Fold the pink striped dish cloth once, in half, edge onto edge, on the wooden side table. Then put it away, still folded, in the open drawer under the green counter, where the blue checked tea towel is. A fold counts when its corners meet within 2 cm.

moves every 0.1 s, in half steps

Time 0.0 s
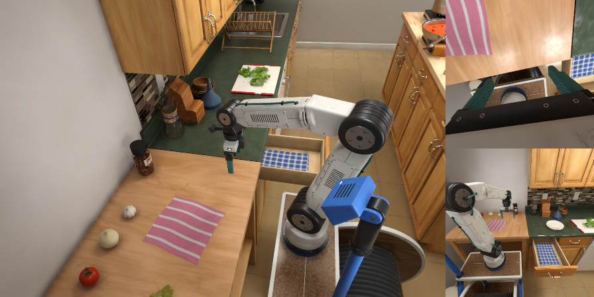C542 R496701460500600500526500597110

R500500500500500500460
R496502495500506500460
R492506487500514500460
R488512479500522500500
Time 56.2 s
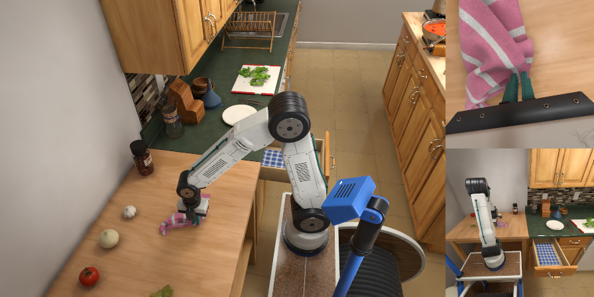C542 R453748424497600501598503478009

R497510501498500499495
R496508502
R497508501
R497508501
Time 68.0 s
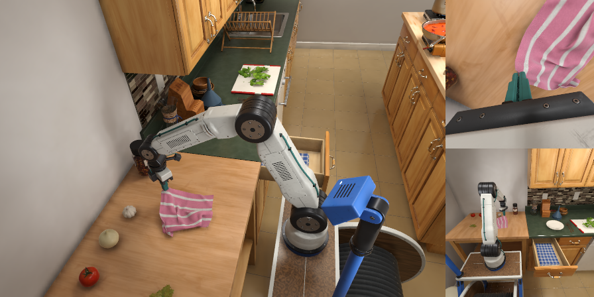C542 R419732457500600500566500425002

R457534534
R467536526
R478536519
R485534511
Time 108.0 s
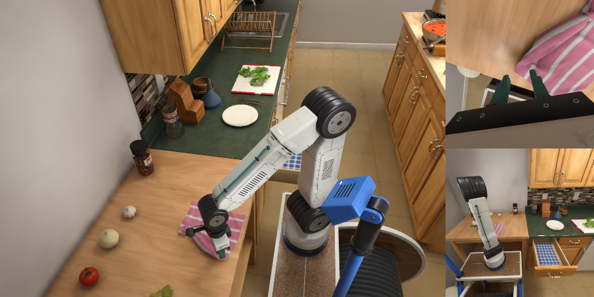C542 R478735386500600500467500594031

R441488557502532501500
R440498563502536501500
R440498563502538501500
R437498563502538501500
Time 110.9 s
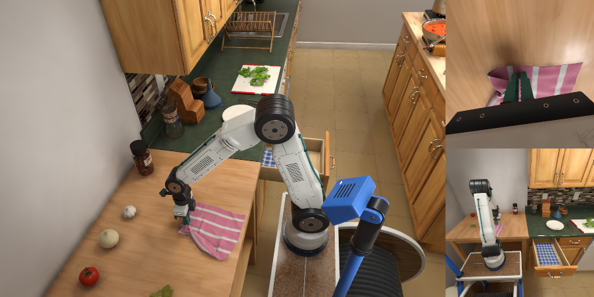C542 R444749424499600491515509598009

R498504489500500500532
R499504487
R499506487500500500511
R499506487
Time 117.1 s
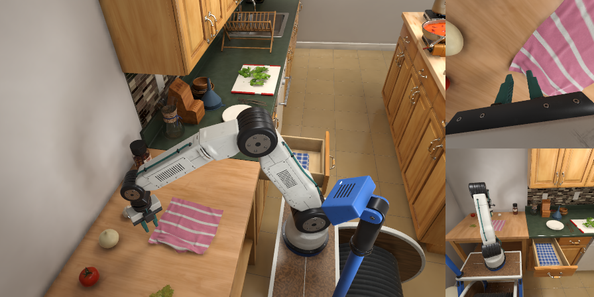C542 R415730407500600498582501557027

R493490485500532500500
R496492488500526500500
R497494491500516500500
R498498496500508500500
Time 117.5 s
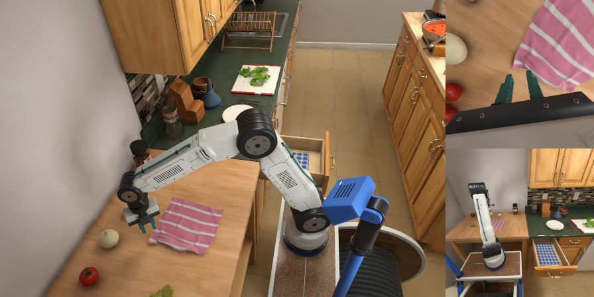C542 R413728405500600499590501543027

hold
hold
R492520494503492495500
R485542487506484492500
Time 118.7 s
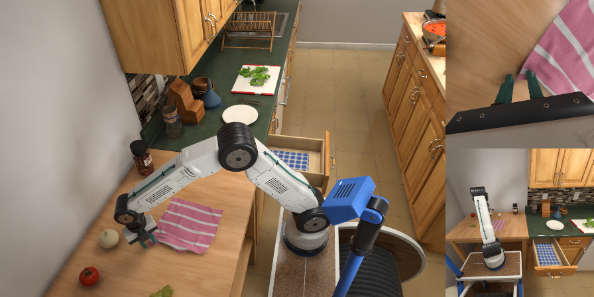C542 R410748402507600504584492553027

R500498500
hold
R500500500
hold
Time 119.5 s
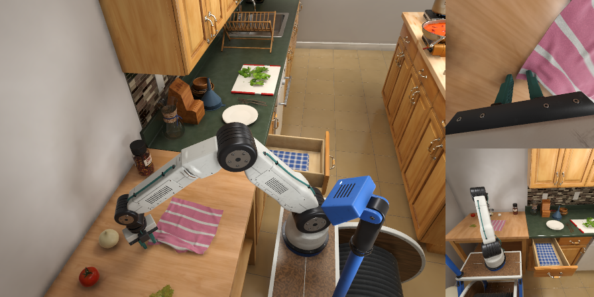C542 R410749402506600504584493553027

R502508501
R502510501
hold
hold
R503510502501500498492
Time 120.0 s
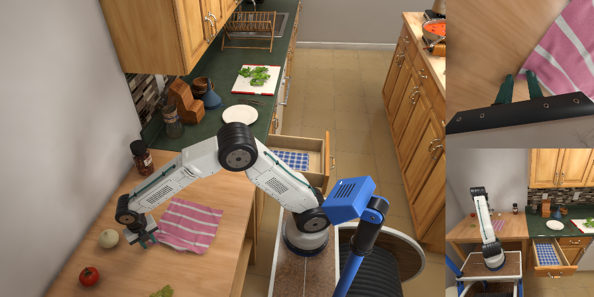C542 R410749402506600503584493553027

R503510502501500498484
R505510503500500500500
R509510504499500502480
R511510505
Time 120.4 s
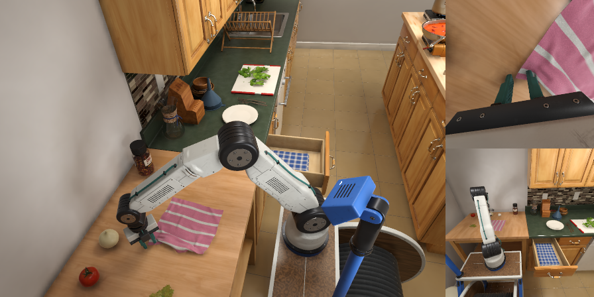C542 R410749402504600503584495553014

R512508508501500498493
R508508506
R508510503501500498495
R508508503
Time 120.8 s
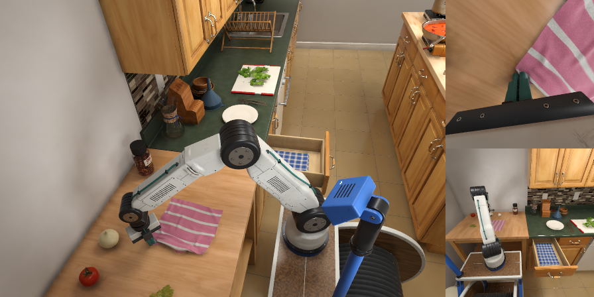C542 R411749403504600503584495553002

hold
hold
R504506501
R504506501500500500500
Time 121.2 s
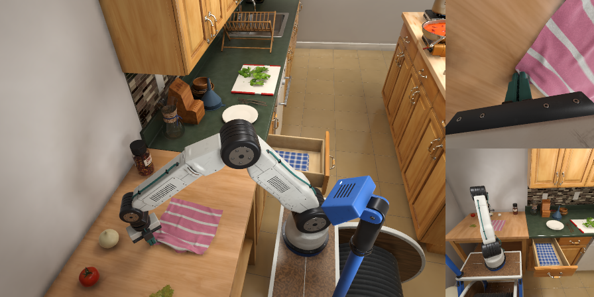C542 R412749403504600503584495553002

R502502501
R500492500499500502500
R499478497498500503500
R496460495497506505500
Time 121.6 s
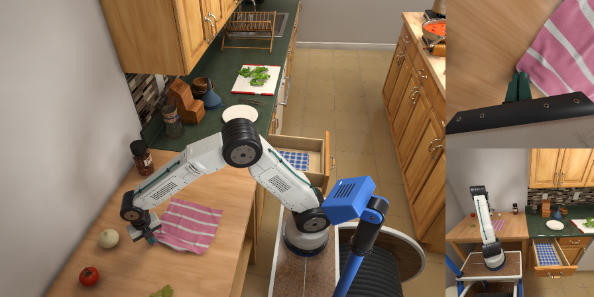C542 R412747403503600502585496553002

R495452497497510505500
R497466498498506503500
R500490500499502502500
hold
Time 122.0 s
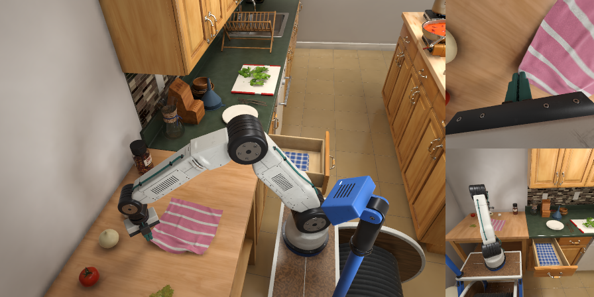C542 R411740403500600500587499549002

R500500500
hold
R503500499
R511498498500496500500
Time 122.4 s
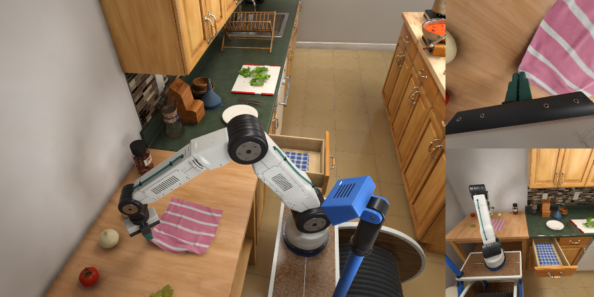C542 R412740403500600500587499549002

R521498498499492502500
R531498497499486502500
R538500497500480500500
R544500499500474500500
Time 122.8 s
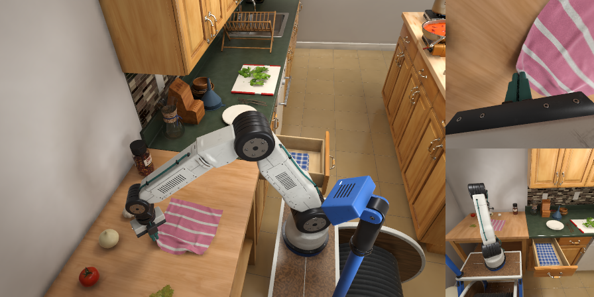C542 R418740402500600500582500558002

R548498504500472500500
R551490514501470498500
R553484522501466498500
R552482531498464499500
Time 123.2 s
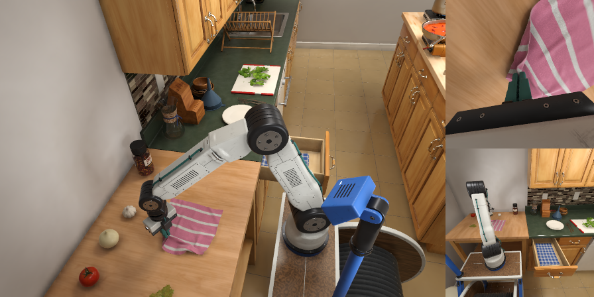C542 R429738405500600500565500576002

R548484540498466499500
R543488547501466498500
R535490551503464499500
R527494555500464500500
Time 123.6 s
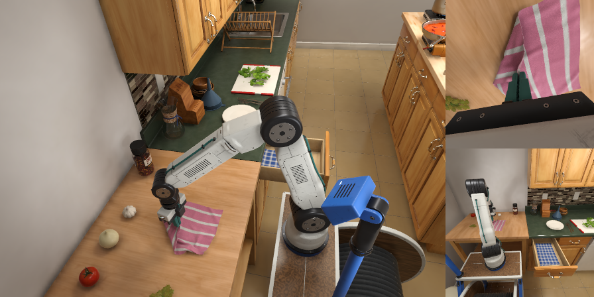C542 R439735415500600500542500591002

R522498559500466500500
R512498557500470500500
R506500551501474498500
R502504543501478498500
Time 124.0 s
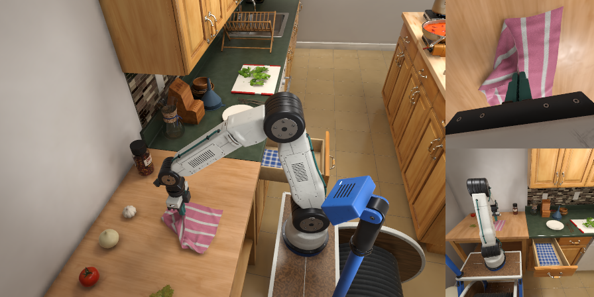C542 R442735428500600500520500598002

R500502532502482501500
R499500519
R499500504
hold
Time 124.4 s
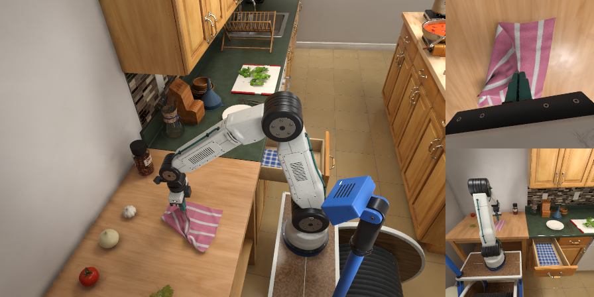C542 R442735432500600500512500599002

hold
hold
hold
hold
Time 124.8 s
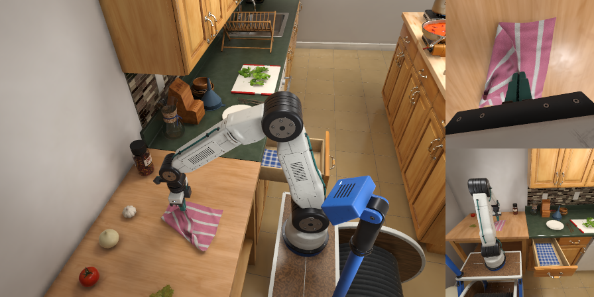C542 R442735432500600500512500599002

hold
hold
hold
hold
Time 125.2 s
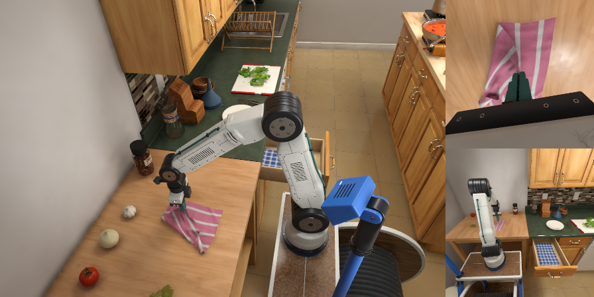C542 R442735432500600500512500599002

hold
R498502513500492500500
R495504528500484500500
R493506539498480499500
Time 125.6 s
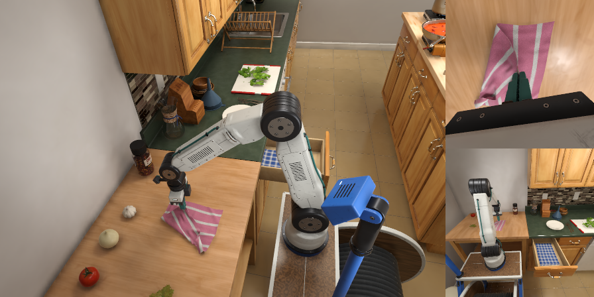C542 R441736435500600500506500600002

R488506543500476500500
R483508542500476500500
R483508535500480500500
R487508525502486501500
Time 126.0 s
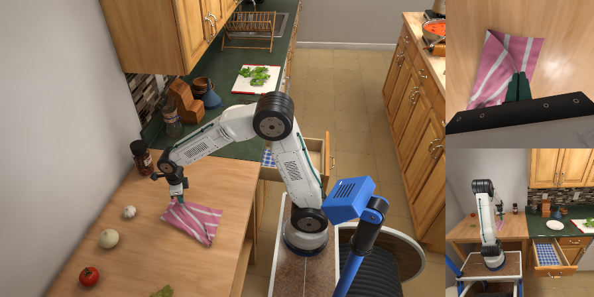C542 R438737444500600499490501599002

R491506516502490501500
R494502508
R498500503500498500500
hold
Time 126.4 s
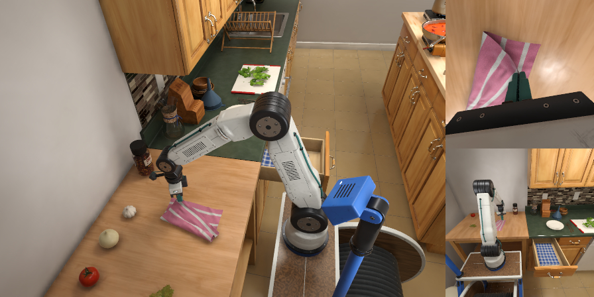C542 R436738446500600500485500599002

hold
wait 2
R494504508501494498500
R486508520501488498500
R477512526500482500500
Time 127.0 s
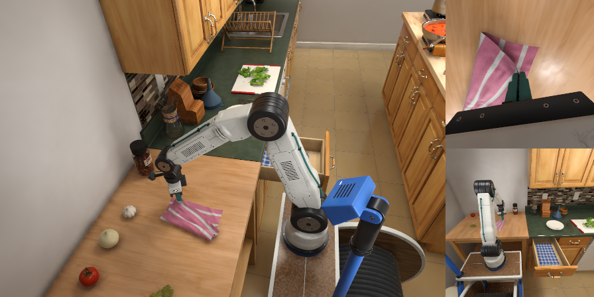C542 R435739448501600500480500598002

R474512528500478500500
R470516526500480500500
R471516521502482501500
R477514516502484501500
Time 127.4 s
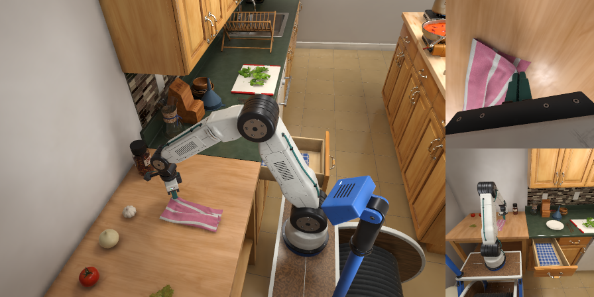C542 R429743454501600500465500594002

R482510512500486500500
R490506508
hold
hold
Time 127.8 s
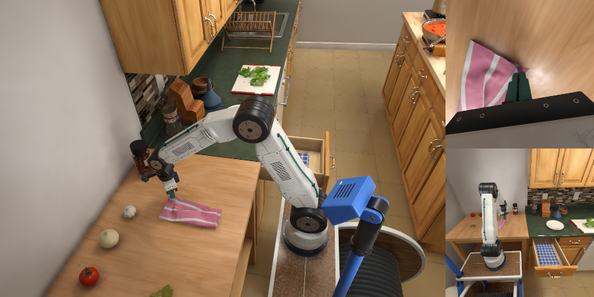C542 R426744455501600500460500592002

hold
R493506503499494502500
R488514506499490502500
R487516508500490500500
R489512505500492500525
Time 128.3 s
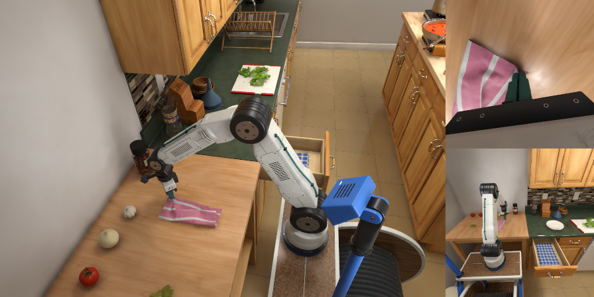C542 R424746457500600500455500589002

R493508503500494500500
R499502502
hold
hold
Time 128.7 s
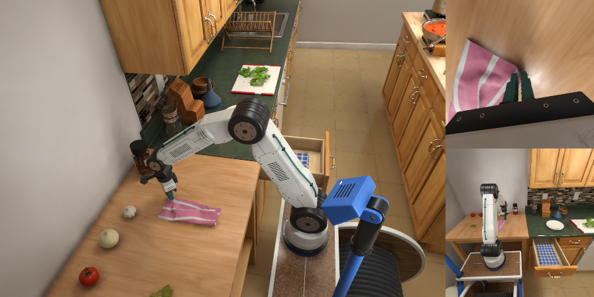C542 R423747457500600500452500588023

hold
hold
R495498507
R491496516
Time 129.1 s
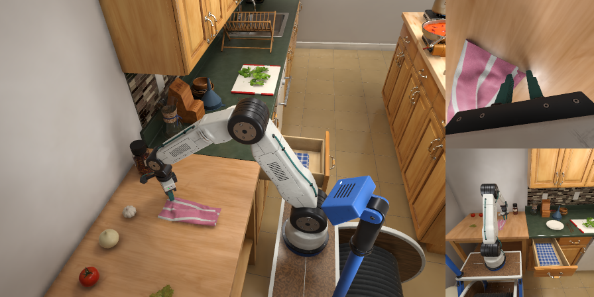C542 R423747458500600500452500588027

R491498520
R492500519
R491504516
R494506513
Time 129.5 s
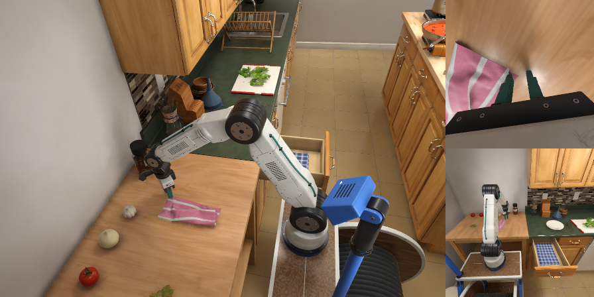C542 R421748462500600500452500588027

R495508507
R498506503
R499504502
R500504500
hold
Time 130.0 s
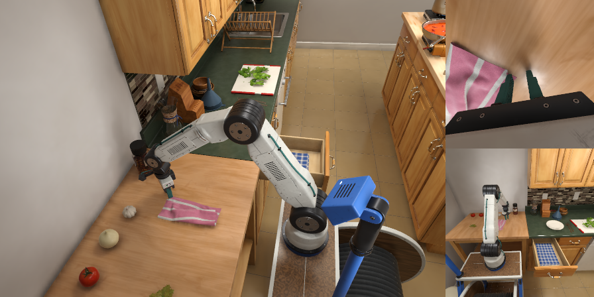C542 R420749463500600500452500588027

R500504500
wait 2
R500480500
R503454499500502500481
R515434493500506500500
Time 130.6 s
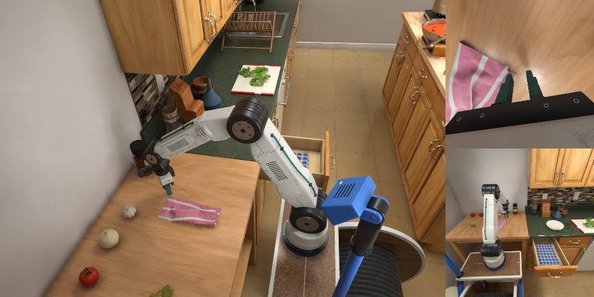C542 R421742462500600500454500589027

R530434484500512500500
R549450471500522500500
R565474462500532500500
R574486459500536500500
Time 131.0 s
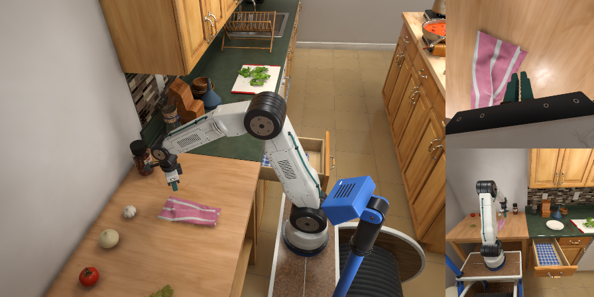C542 R433733456499600500472500596006

R577490458500536500500
R577490458498536499500
R577490458498536499500
R577490458498538499500
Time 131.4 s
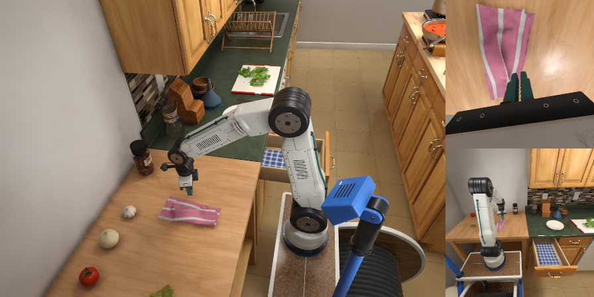C542 R450731447499600500500500600006

R576490457500536500500
R574492459501534498500
R569492463499532497500
R554494471498526499500
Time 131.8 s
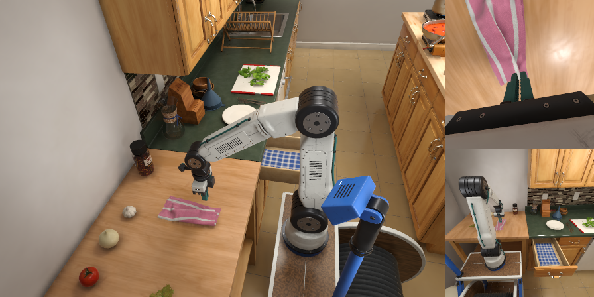C542 R466729438499600500526500597006

R535496481498516499500
R517498490498508499500
R505498496
hold
R500500500
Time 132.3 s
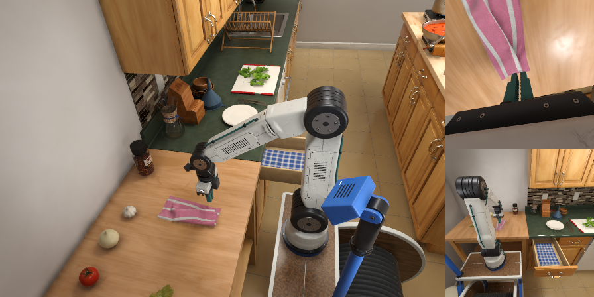C542 R470728436500600500531500595006

R499502502
R492506504500494500500
R484512506497486501500
R476518510494478501500
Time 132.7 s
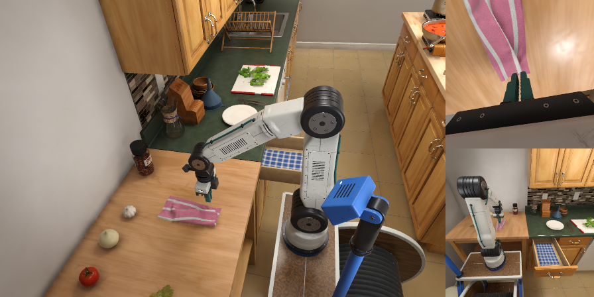C542 R468730437500600499526501597006

R470524516492472502500
R466526518492470502500
R467526516493470500500
R468526514493472500500
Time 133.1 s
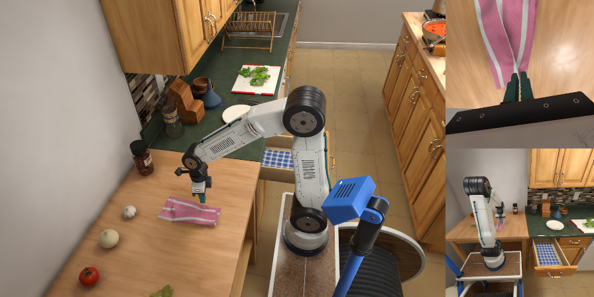C542 R461735440500600492504507600006

R472526512492474502500
R479524510494480501500
R488522506497488501500
R493524503499494502500
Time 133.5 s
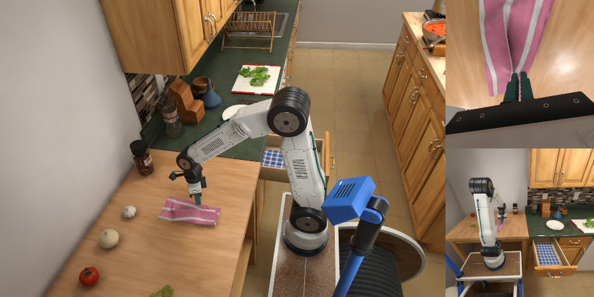C542 R456741442502599488488512599006

R496528502
R499528502
R500526500
R500520500
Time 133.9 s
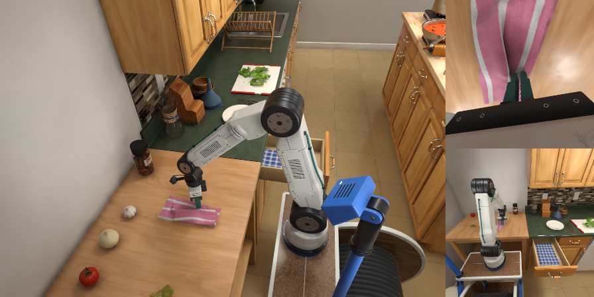C542 R455747443501599488487512598006

R500512500
hold
hold
hold
R501504498501500498510
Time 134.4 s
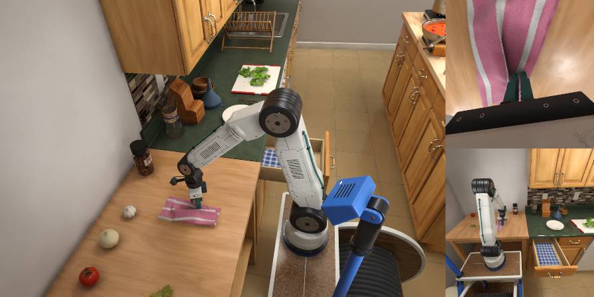C542 R455748443501599488488512598006

R501506498499500497522
R503506495498500499500
R504504491500500500534
R503504485
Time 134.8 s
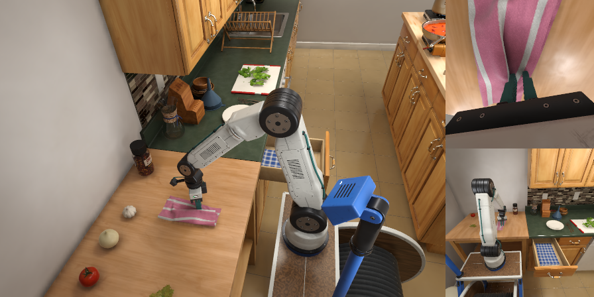C542 R455748442502599488488512599029

R502506487500500500523
R503506485
R503506485500500500511
R503506485501500498500
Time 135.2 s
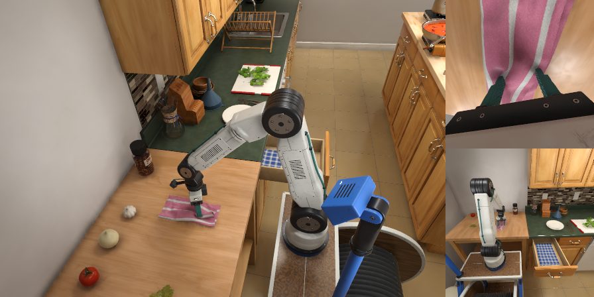C542 R456748439501599490488510599064

R503508485501500498509
R502506482501500498500
R503506485502500501497
R504506488500500500500
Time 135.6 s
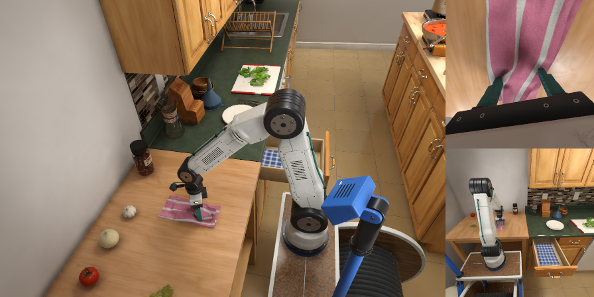C542 R456748436501600493488507599073

R504506488
R501504491498500499509
hold
hold
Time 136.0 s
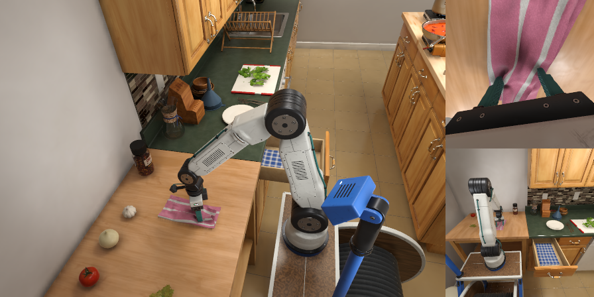C542 R456748435501600494488506599070

hold
hold
hold
hold
R501482498
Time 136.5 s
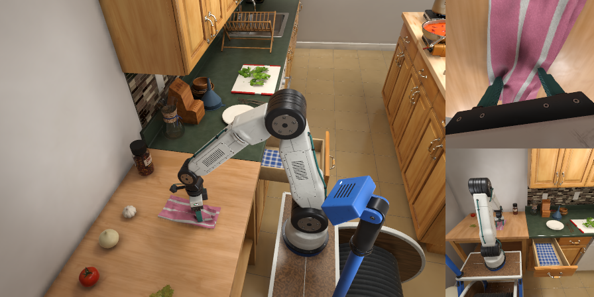C542 R456748435501600494488507599072

R503460499497500501490
R507446500497506501460
R513448499498514499460
R516464499501524498460
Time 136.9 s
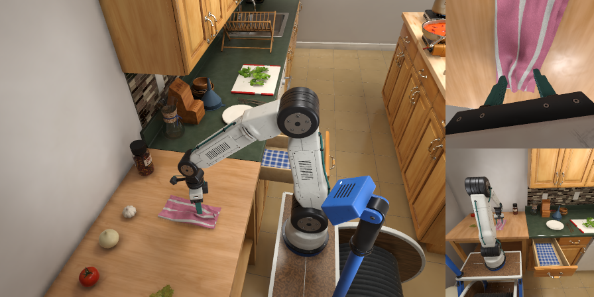C542 R458737435501600493495507600039

R516482499504532498468
R516490499504534498500
R518492498501534498500
R520494499501534498500
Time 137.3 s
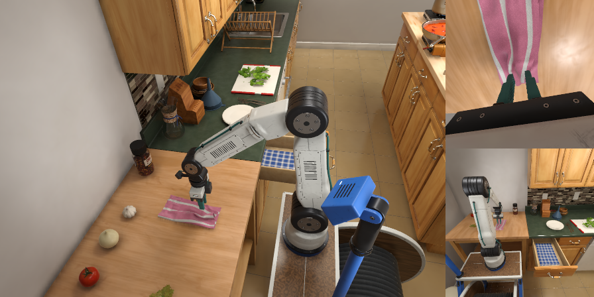C542 R462735434500600494522505597022

R520494499503534499500
R521494498503534499500
R521494498503534499500
R520494499501534498500
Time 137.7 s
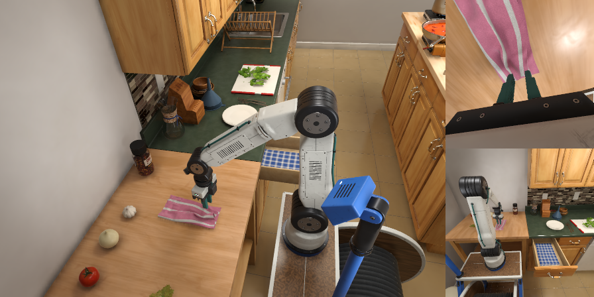C542 R467733434500600497547503588022

R520494499501534498500
R520494499504534498500
R518494498504530498500
R516496499501522498500
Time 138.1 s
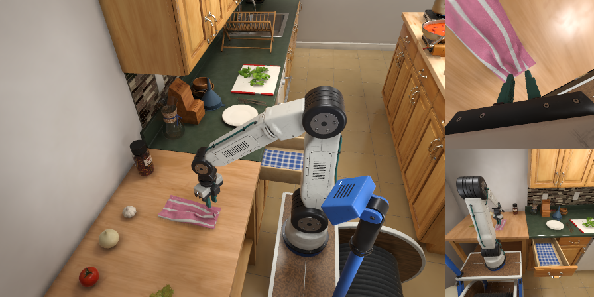C542 R471732434500600499567501575022

R510498500500516500500
hold
hold
hold
R507512505500494500500
